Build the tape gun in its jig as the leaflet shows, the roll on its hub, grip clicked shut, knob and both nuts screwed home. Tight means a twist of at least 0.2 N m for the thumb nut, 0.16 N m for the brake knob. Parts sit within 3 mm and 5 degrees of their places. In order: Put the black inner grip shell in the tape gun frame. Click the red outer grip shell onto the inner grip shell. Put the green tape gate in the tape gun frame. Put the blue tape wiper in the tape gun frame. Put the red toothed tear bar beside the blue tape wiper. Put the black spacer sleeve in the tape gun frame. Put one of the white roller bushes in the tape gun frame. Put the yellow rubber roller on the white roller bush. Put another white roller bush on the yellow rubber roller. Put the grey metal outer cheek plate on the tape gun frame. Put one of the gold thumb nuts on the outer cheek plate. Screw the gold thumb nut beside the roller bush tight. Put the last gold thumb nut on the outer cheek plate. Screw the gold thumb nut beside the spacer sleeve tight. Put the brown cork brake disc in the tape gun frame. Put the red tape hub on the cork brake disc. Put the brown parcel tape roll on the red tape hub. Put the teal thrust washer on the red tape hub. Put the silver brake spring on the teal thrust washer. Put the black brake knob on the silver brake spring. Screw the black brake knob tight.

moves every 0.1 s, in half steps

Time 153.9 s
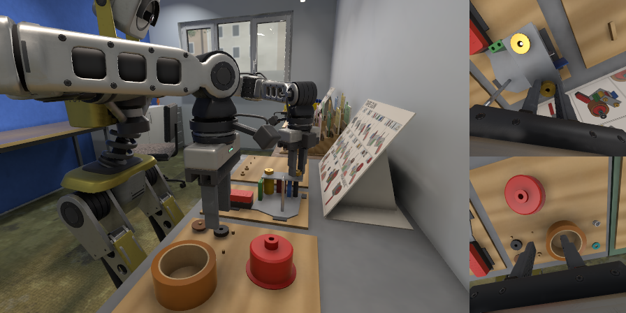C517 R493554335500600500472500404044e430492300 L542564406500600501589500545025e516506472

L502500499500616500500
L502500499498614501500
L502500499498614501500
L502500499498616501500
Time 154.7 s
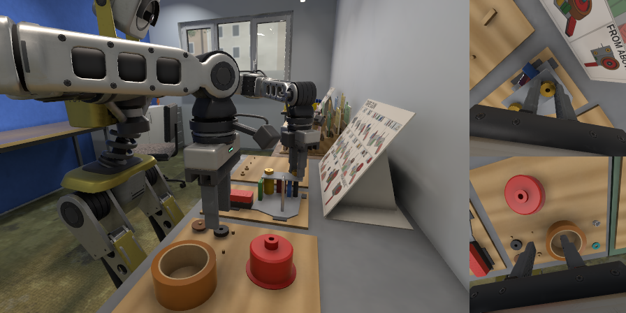C517 R493554335500600500472500404044e430492300 L542564405500600500528500404025e516504472

L500502500500616500500
L500500500500614500500
L500500500500614500500
L500500500500616500500
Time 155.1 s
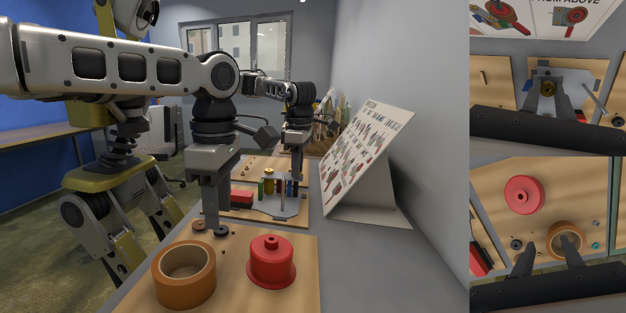C517 R493554334500600500472500404044e430492300 L542564405501600500445500417025e516503473

L500500500500608500500
L500500500500566500500
L500500500500522500500
hold
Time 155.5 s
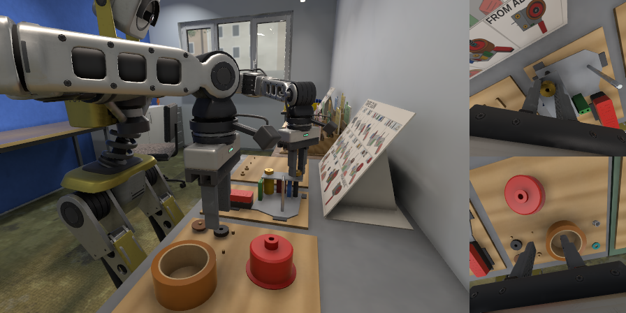C517 R493554334500600500472500404044e430492300 L542564405500600500416500445025e516503473

hold
L500500500500500500514
L500500500500500500509
hold
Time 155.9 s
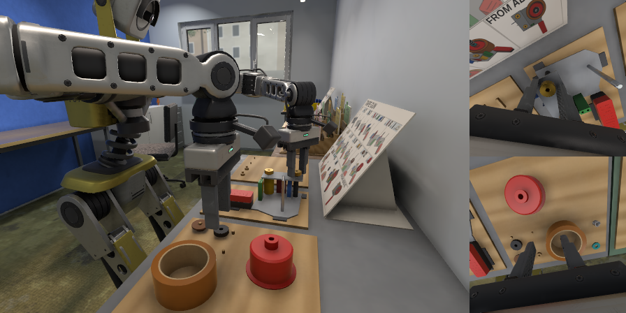C517 R493554335500600500472500404044e430492300 L542564405500600500416500445034e516503473

hold
L500500500500474500500
L500500500500430500500
L502500499500400500500
